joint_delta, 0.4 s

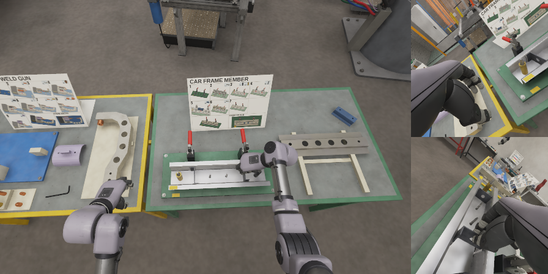R joints 18 3 69 43 -87 -92, 468 -177 122, 2 5 -100, 2 100 5, 0, tips 15 40 124, 21 52 125, 5 54 125, -12 43 55, -28 40 51. L joints -24 4 132 2 -71 3, 341 281 262, 0 0 -100, -100 0 0, 44, tips 15 -17 124, 23 -76 125, 5 -76 125, -11 -40 66, -27 -37 59. Torso joints 713. Base. Head 0 64. Camera 222 0 985, 44 0 -90, 0 -100 0

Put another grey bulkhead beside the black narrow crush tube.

R505499474500516486500t502510497i499494498m500497498r500500500l500500500 L500500500500500500501t500500500m500500500r500500500l500500500 B500500500 E501500
